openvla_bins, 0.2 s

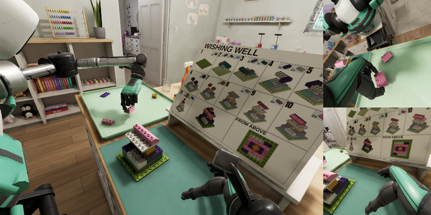R 98 181 364, -51 37 77, 71 -31 63, 96, tips 15 -12 123, 21 106 124, 4 106 125, -13 107 122, -28 104 102. L -153 -2 691, -3 88 48, 38 -43 82, 28, tips 15 -17 124, 15 -74 125, 6 -45 63, -10 -43 56, -22 -42 51. Camera 393, 4 -88 -48

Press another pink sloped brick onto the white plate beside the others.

128 128 128 128 128 128 255 128 128 128 128 128 128 128 128 128 128 128 128 128 128 128 132 124 110 129 115 121 33 128 128 128 128 128 128 128 128 128 128 128 128 128 128 128
